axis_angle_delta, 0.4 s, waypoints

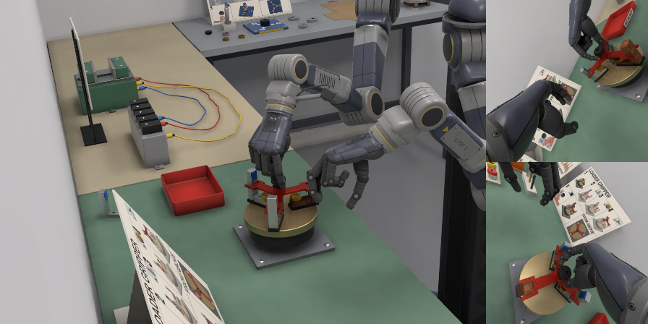R 517 171 1006, 0 0 -100, 70 71 0, 8, tips -3 31 125, 33 64 125, 7 44 70, -10 41 62, -22 40 56. L 470 360 1043, 33 13 -94, -83 51 -22, 46, tips 15 -16 124, 24 -77 125, 6 -77 125, -10 -40 66, -22 -39 60. Base. Camera 921 1373 1673, -24 -87 -44, -95 30 -8

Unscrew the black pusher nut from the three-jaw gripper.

right position: 0.0 0.0 0.0; rotation: 0.51 -0.54 0.67 0.1; gripper: 1.7; thumb: 1.9 -0.5 -0.1; index: -1.7 0.4 -0.1; middle: 0.0 0.0 0.0; ring: 0.0 0.0 0.0; little: 0.0 0.0 0.0
left position: -0.1 0.0 0.0; gripper: 4.6; thumb: 0.0 0.0 0.0; index: 0.0 0.0 0.0; middle: 0.0 0.0 0.0; ring: 0.0 0.0 0.0; little: 0.0 0.0 0.0
